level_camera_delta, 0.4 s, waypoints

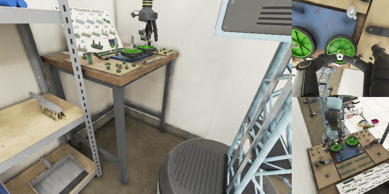R 6 114 949, 0 100 0, 41 0 91, 14, tips 0 -21 158, 30 100 174, 0 16 160, -30 101 173. Base. Camera 1012, 2 49 87, 100 -3 0

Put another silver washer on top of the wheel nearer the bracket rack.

R503501502500500500486t500502499i500500500m500496498r500500500
